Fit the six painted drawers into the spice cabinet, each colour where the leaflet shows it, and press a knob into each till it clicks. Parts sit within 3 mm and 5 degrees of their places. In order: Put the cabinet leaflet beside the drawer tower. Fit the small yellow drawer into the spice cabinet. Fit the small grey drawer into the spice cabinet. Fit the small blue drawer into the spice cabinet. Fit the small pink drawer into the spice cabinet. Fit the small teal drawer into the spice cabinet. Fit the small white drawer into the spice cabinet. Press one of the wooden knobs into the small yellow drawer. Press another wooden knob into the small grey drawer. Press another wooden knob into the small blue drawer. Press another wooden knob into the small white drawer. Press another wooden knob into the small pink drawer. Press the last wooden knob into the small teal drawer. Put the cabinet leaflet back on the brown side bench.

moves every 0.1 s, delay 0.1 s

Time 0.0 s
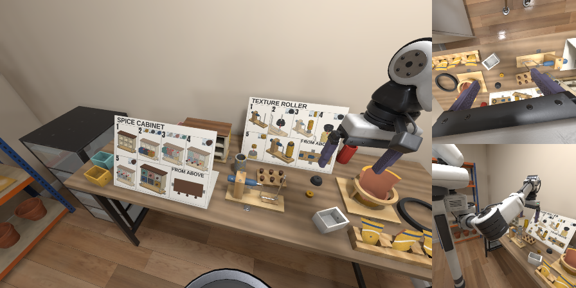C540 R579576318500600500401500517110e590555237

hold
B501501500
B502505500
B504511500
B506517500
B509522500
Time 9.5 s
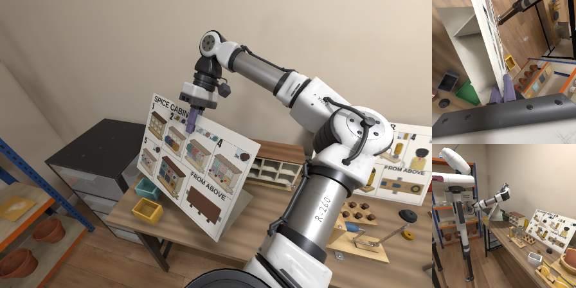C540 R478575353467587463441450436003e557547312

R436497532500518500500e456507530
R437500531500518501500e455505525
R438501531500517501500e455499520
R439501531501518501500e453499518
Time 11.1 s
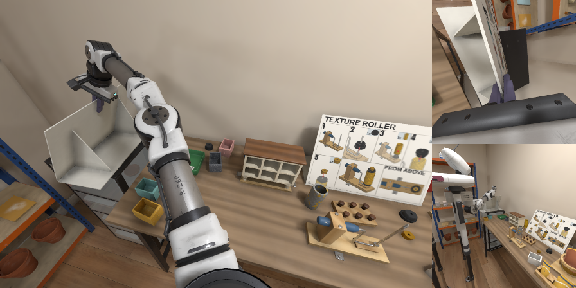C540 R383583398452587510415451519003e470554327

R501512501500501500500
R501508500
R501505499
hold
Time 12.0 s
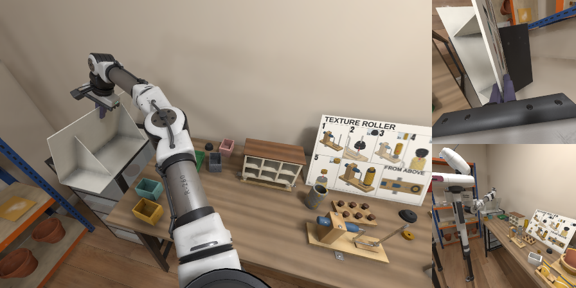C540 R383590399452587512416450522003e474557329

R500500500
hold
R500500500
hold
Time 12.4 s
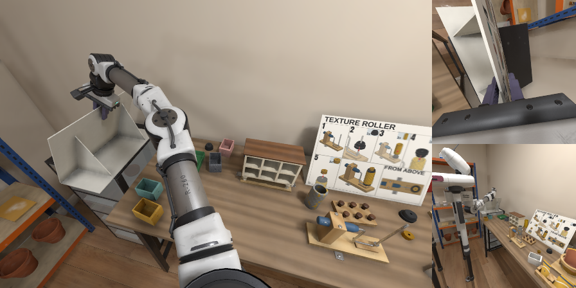C540 R383590399452587512416450522036e474557329

hold
hold
hold
R502496499
R506491498
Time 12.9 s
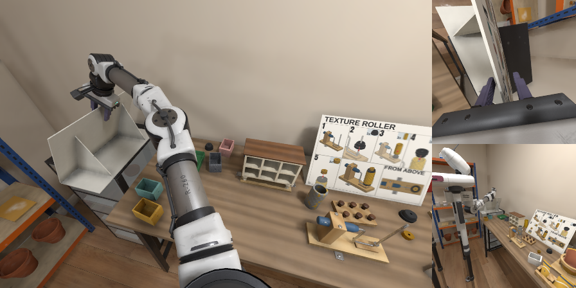C540 R383590399452587512416450522040e474557329

R511481497
R515474497
R517468496500499500500
R521468492500497499538
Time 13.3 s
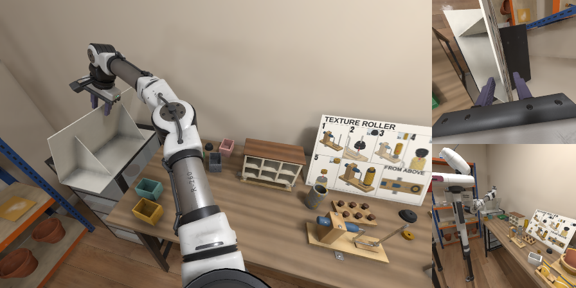C540 R388582398452587512416450522040e478553330

R528478481501489495500e529481500
R537493469502481492500e542485502
R541509457503476490500e555497506
R542520451504476490500e560505506
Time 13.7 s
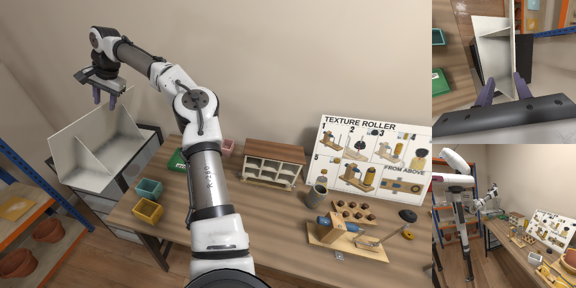C540 R402575386458591505409458500055e496546331

R540528450505477491500e558505502
R539533451505477492500e553505497
R537535451505477493500e548506495
R536536452505478493500e544507494
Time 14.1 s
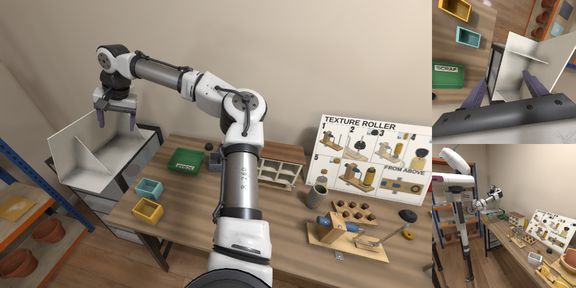C540 R417586369467594502409469471078e514548331

R536538453506479494500e542509493
R536539455506479495500e541510491
R535540455507478495500e538511489
R534540455507478496500e536512488
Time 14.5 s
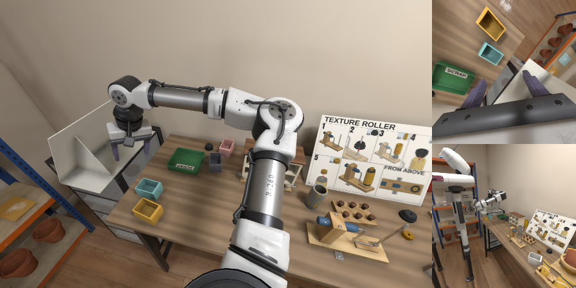C540 R433604347475597503423481440078e536552326

R532541455508478496500
R531542457508478497500
R527544461508478498500e527515489
R521543467508479499500
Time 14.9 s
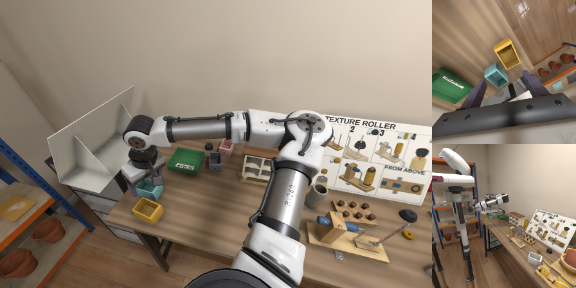C540 R446621330477597507445493417078e549557321

R511537479507484500500
R503529490504489500500
R499519498502494500500
R499512500
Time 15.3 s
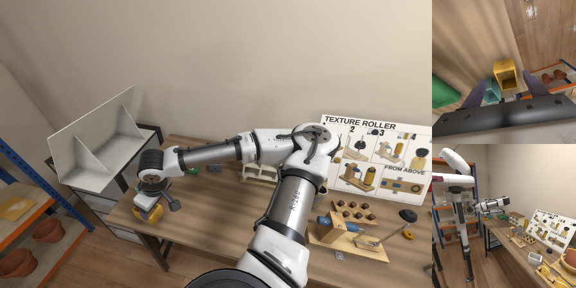C540 R449633324476597510460499408078e552562321

hold
hold
hold
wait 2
R498504500
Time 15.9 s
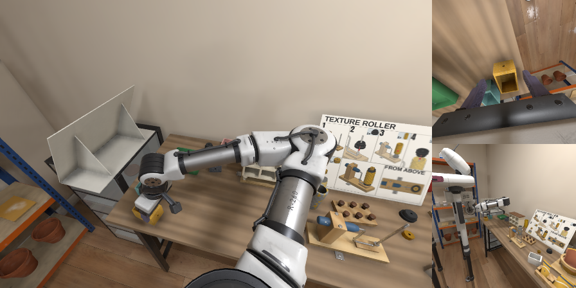C540 R449635324476596510461500408078e552564321

R497510500
R495519501500501499500e491506507
R493526502e488509509
R492529502e488513510
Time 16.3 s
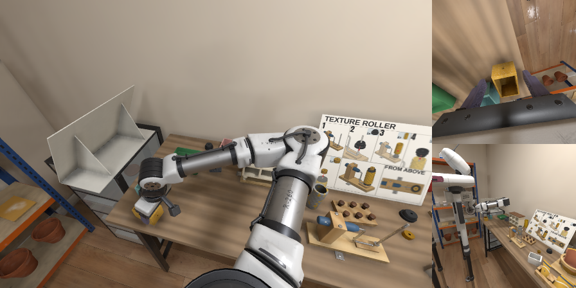C540 R447641325477597510460500408078e549566324

R493527502e491516508
R495521502e493512506
R497514501
R499506501
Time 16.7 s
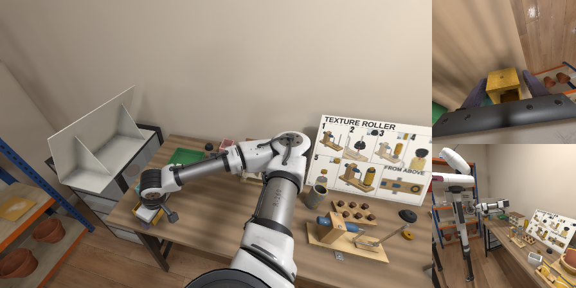C540 R444652325477597510460500408078e545573327

hold
hold
R500499500500500500460
R500499500500500500460
R500500500500500500460
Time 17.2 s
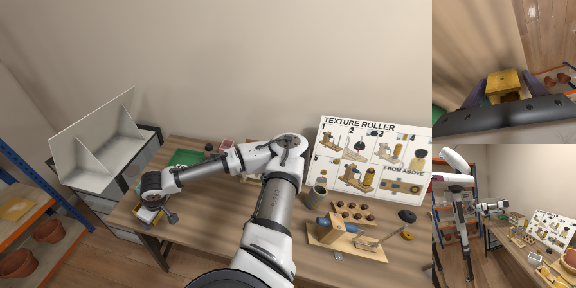C540 R444652326477597510460500408078e545573327

R500500500500500500460
R500500500500500500460
R500500500500500500490
R500499500500500500490
R500491500500500500490
